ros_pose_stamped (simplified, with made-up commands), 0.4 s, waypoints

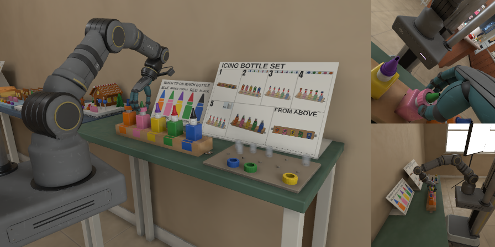R 409 190 117, 0 0 -100, -100 -6 0, 27, tips 13 18 104, 20 58 105, 5 58 105. Base. Camera -97 -661 329, 62 74 -28, 76 -65 -4
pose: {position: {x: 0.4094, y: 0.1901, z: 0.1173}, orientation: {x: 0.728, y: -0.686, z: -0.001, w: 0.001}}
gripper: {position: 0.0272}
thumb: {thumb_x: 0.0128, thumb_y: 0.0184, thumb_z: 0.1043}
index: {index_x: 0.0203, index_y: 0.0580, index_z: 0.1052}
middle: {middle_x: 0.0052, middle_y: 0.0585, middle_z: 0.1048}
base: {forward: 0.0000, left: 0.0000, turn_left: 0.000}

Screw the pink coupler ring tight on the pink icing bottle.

pose: {position: {x: 0.4095, y: 0.1899, z: 0.1154}, orientation: {x: 0.491, y: -0.871, z: -0.001, w: 0.001}}
gripper: {position: 0.0113}
thumb: {thumb_x: 0.0139, thumb_y: 0.0347, thumb_z: 0.1006}
index: {index_x: 0.0194, index_y: 0.0481, index_z: 0.1033}
middle: {middle_x: 0.0052, middle_y: 0.0513, middle_z: 0.1026}
base: {forward: 0.0001, left: -0.0003, turn_left: 0.000}
